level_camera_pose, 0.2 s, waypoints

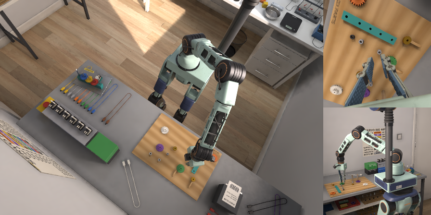R 276 1104 159, 0 100 1, 11 1 -99, 23. Base. Camera 1173, 10 91 40, 99 -11 0
R569776290500600501511501401023 B500500500

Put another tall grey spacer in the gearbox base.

R572778288500600500511500401023
